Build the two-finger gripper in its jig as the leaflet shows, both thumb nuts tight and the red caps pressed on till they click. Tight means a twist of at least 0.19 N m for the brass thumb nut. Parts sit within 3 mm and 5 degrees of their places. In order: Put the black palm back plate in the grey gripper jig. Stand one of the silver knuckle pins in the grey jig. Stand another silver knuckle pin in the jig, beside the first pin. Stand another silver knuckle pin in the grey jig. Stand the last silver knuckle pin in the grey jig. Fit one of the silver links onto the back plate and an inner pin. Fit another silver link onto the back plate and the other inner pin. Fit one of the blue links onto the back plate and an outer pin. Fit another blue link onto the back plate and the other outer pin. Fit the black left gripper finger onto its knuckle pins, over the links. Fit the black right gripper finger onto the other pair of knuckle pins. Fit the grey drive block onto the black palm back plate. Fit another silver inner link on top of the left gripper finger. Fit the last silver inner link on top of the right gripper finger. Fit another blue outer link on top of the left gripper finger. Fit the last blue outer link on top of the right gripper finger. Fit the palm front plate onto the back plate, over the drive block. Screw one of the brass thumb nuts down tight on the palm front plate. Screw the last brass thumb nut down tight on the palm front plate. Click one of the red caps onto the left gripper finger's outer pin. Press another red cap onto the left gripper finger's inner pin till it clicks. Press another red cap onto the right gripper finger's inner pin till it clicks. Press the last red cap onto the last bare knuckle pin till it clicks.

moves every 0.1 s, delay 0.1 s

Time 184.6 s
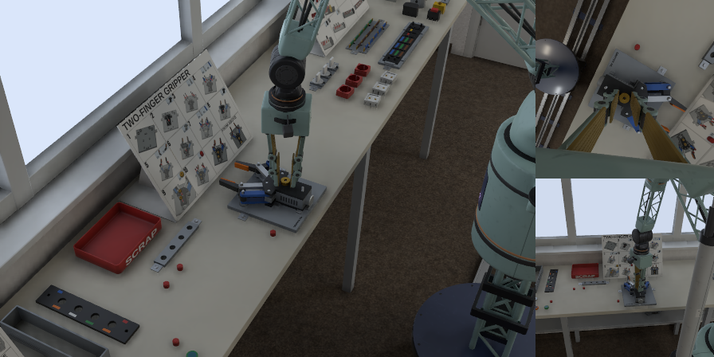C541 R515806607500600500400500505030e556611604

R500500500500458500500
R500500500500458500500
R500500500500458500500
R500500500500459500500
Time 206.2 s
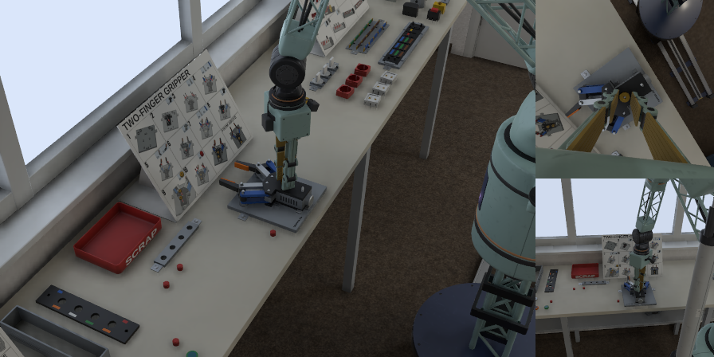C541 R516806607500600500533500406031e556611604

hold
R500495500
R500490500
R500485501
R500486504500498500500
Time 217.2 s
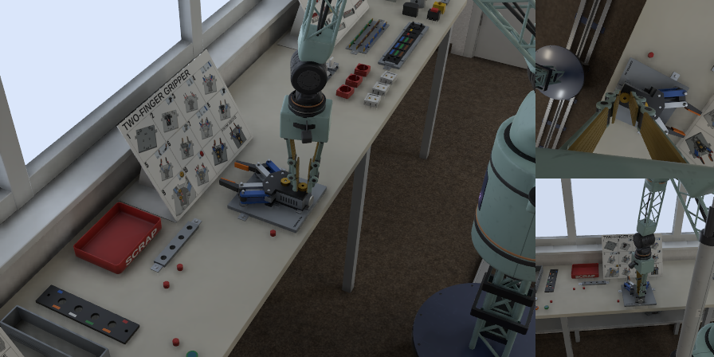C541 R527806601500600500403500525023e560608599

R500501500499542500500
R500501500499542500500
R500501500500543500500
R500501500500543500500
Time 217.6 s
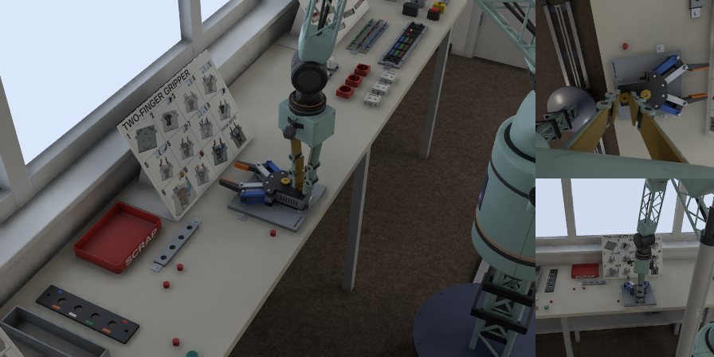C541 R527806601499600500434500576023e560608600

R499501500500543500500
R499501500499542500500
R499501500500542500500
R500501501499542500500
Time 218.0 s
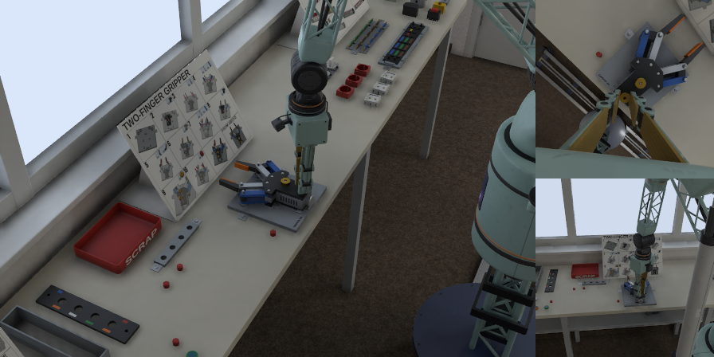C541 R527806601500600501490499599023e559608599

R500501500499543500500
R500501500500543500500
R499501500500542500500
R500501500500542500500
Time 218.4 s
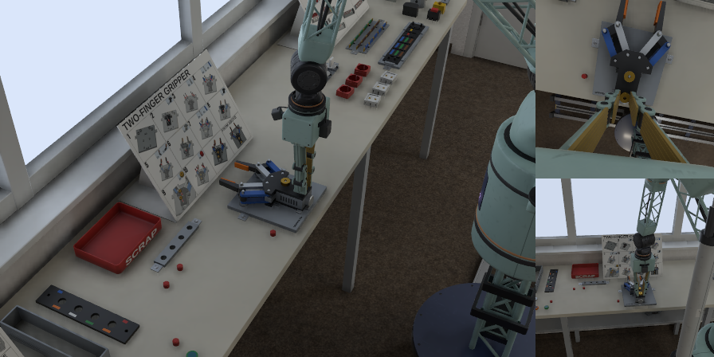C541 R527806601500600500548500587023e559608599

R500501501500543500500
R500501500500542501500
R500501500499542501500
R500501500500542500500
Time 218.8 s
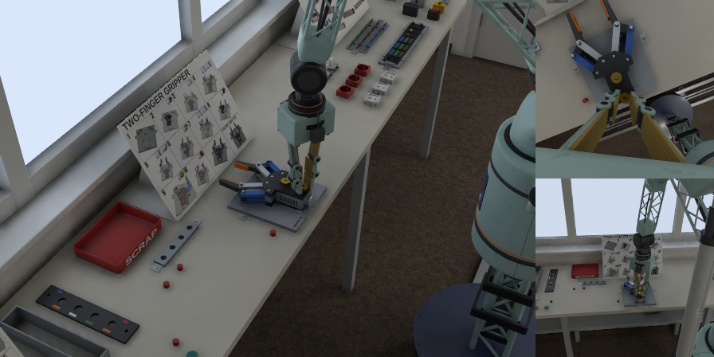C541 R527806601500600500590500544023e559608599

R500501501500542500500
R500501500500542500500
R500501500500543500500
R500501500500543500500
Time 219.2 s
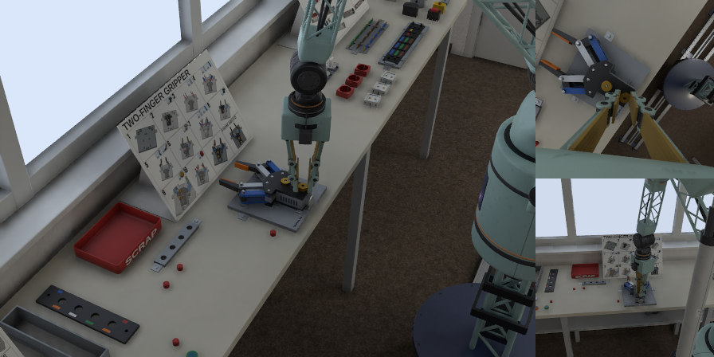C541 R527806601500600500599500485023e559608599

R500501500500542501500
R500500500500542501500
R500500500500541500500
R500500501500537500500
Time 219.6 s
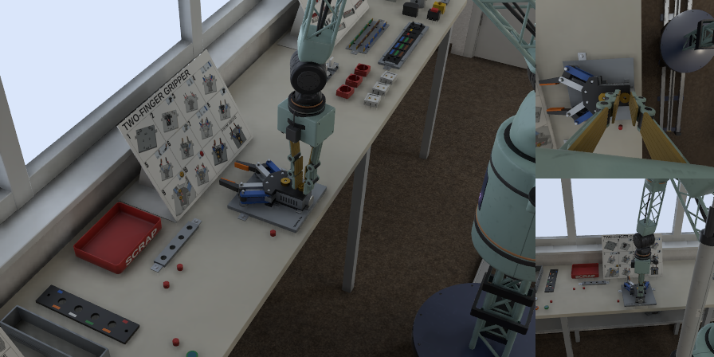C541 R527806601500600500573500431023e559608599

R500501500500531500510
R500500500500519500508
hold
R500500500500501500500
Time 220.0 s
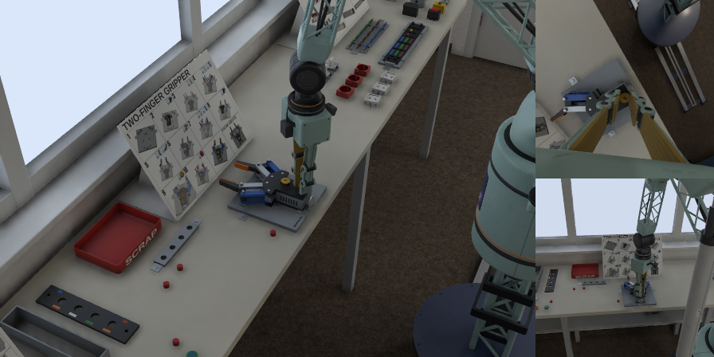C541 R527806601500600500537500407025e559608600

hold
hold
R500500500
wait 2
R500500500500488500500
R500500500500475500500
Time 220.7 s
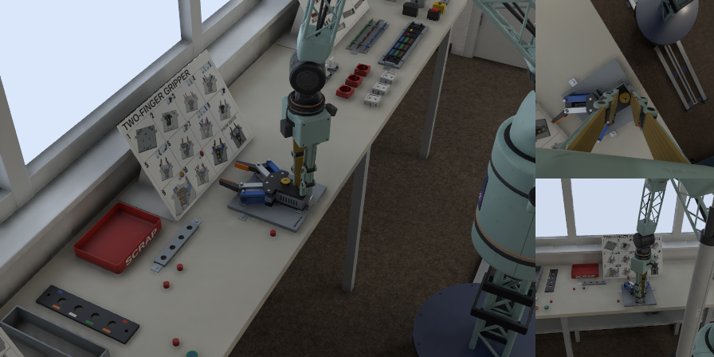C541 R527806601500600500536500407031e559608600

R500500500500465500500
R500500500500461500500
R500500500500459500500
R500500500500458500500
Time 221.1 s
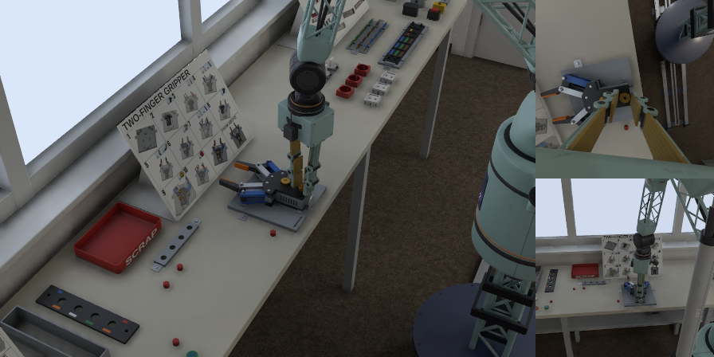C541 R527806601500600500573500431031e559608600

R500500500500458500500
R500500500500458500500
R500500500500458500500
R500500500500458500500
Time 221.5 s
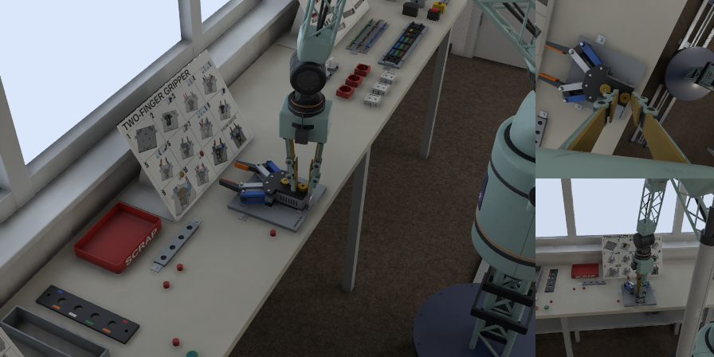C541 R527806601500600500599500485031e559608600

R500500500500458500500
R500500500500458500500
R500500500500458500500
R500500500500458500500
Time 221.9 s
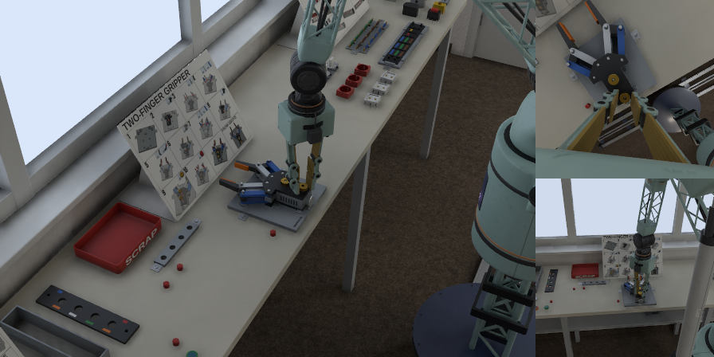C541 R527806601500600500590500544031e559608600

R500500500500458500500
R500500500500458500500
R500500500500458500500
R500500500500459500500
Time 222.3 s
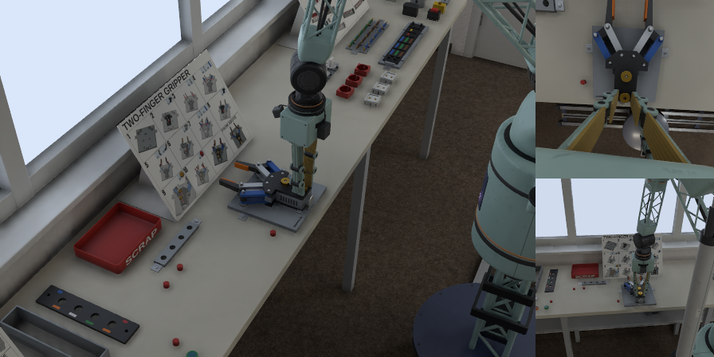C541 R527806601500600500548500588031e559608600

R500500500500459500500
R500500500500458500500
R500500500500458500500
R500500500500458500500
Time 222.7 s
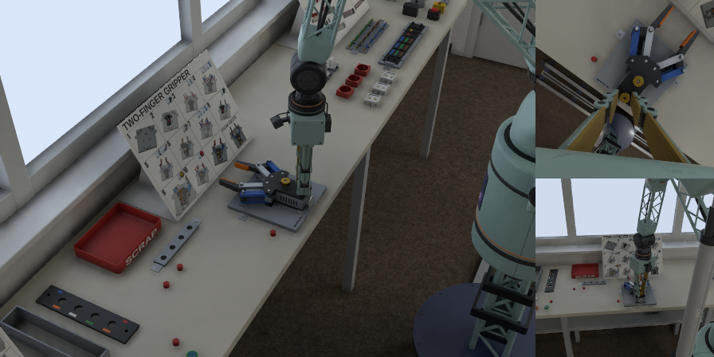C541 R527806601500600500490500599031e559608600

R500500500500458500500
R500500500500458500500
R500500500500458500500
R500500500500458500500
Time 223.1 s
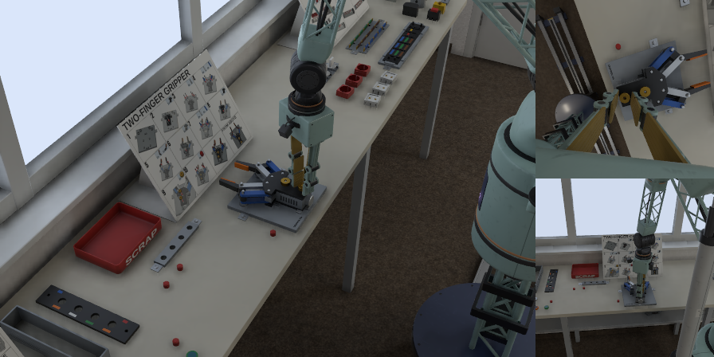C541 R527806601500600500435500576031e559608600

R500500500500458500500
R500500500500458500500
R500500500500458500500
R500500500500458500500
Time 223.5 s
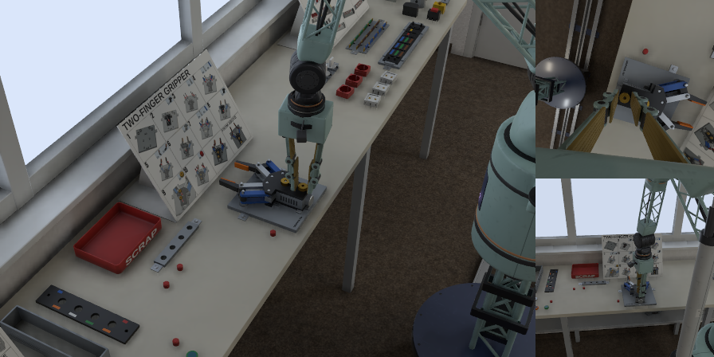C541 R527806601500600500403500524031e559608600

R500500500500458500500
R500500500500458500500
R500500500500458501500
R500500500500458501500
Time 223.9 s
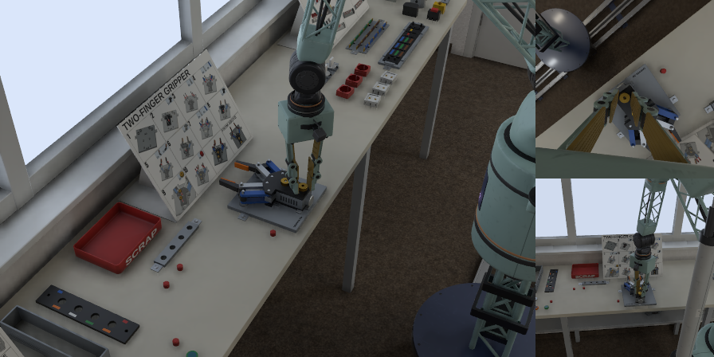C541 R527806601501600500406500465031e559608600

R500500500500459500500
R500500500500463500500
R500501500500470500481
R500500500500482500500
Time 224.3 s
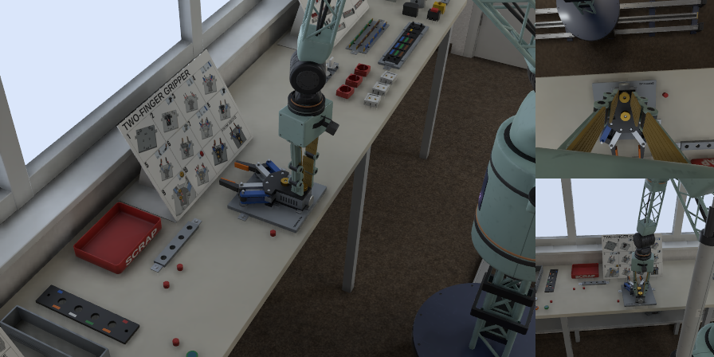C541 R527806601500600500441500419031e559608600

R500500500500495500500
R500500500500511500500
R500500500500525500500
R500500500500535500500
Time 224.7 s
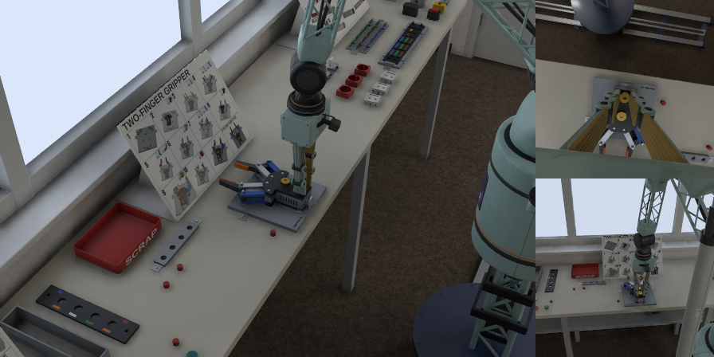C541 R527806601500600500450500413023e559608600

R500500500500540500500
R500500500500542500500
R500500500500542500500
R500500500500542500500
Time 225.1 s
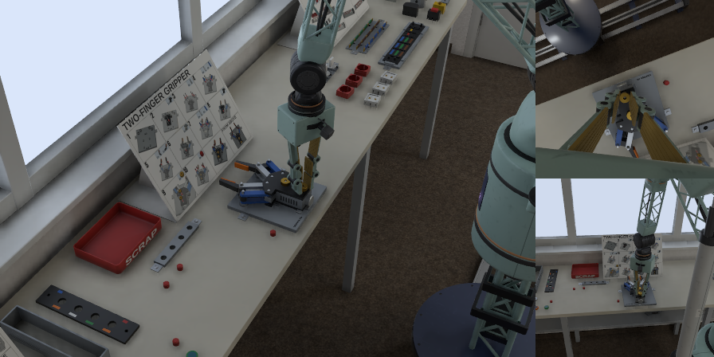C541 R527806601500600500412500452023e559608600

R500500500500542500500
R500500500500542500500
R500500500500542500500
R500500500500542500500
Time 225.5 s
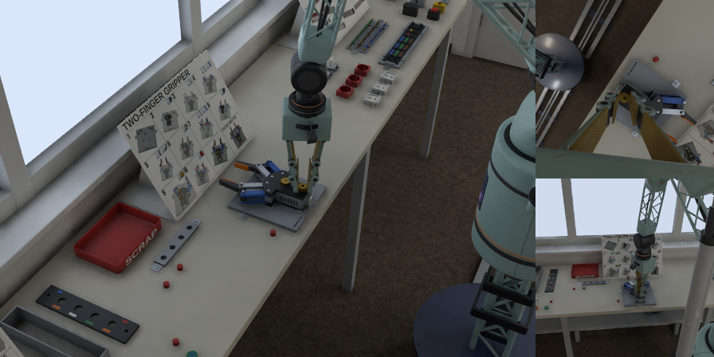C541 R527806601500600500401500510023e559608600

R500500500500542500500
R499499500500542500500
R499499500500542500500
R499499500500542500500
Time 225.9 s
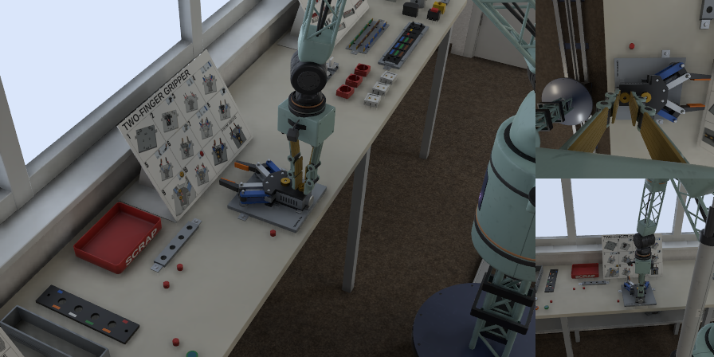C541 R527806601500600500424500566023e559608600

R499499500500542500500
R499499500500541500500
R499499500500541501500
R499499500500542501500
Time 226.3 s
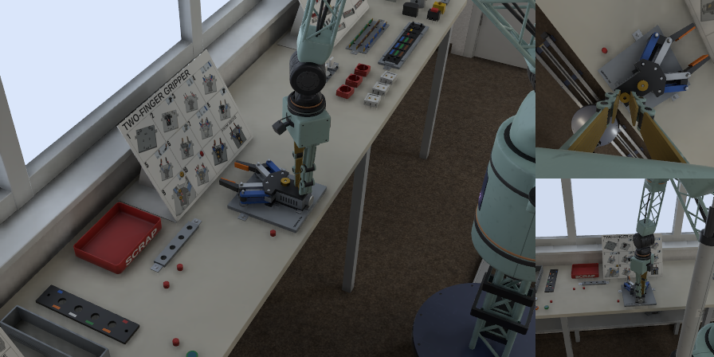C541 R527806601501600500475500597023e559608600

R499499500500542500500
R499499500500542500500
R499499500500542501500
R499499500500542501500
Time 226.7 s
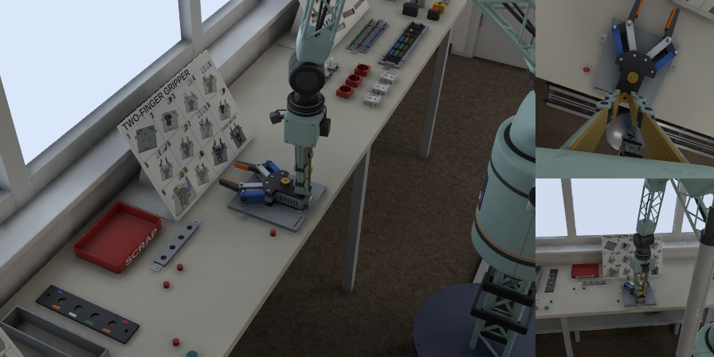C541 R527806601501600500535500594023e559608600

R499499501500542500500
R499499501500542500500
R500499501500542501500
R499499500500542500500
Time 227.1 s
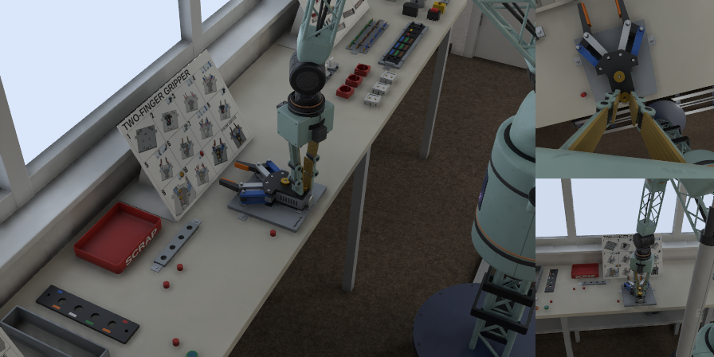C541 R527806601500600500582500557023e559608600

R500499500500542500500
R500499500500541501500
R500499501500542501500
R500499501500542500500
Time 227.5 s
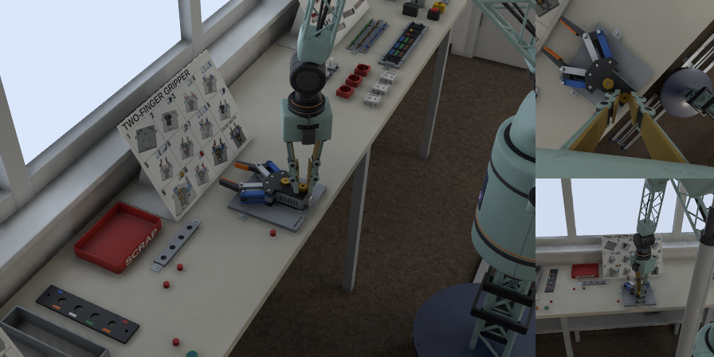C541 R527806601500600500600500500023e559608600

R499499500500542500500
R500499500500542500500
R500499500500542500500
R500499500500541500500
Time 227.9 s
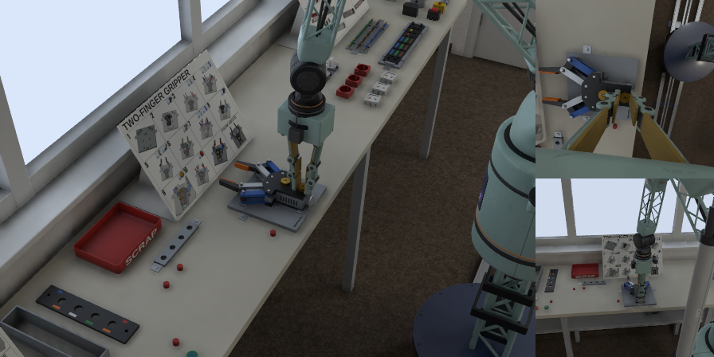C541 R527806601500600500582500443023e559608600

R500499500500537500500
R500499500500531500510
R500499500500519500507
hold
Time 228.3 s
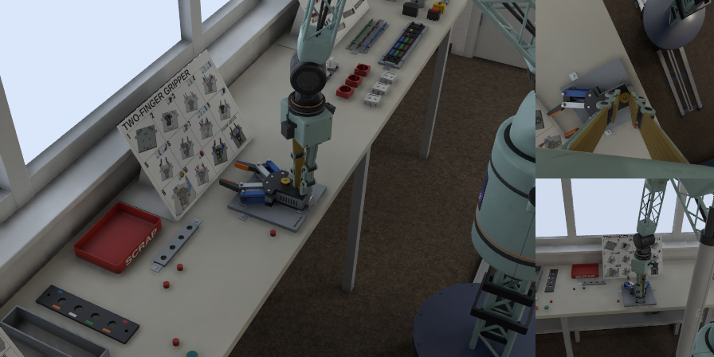C541 R527806601500600500542500409023e559608600

R500499500500501500500
hold
hold
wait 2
R500500500500488500500
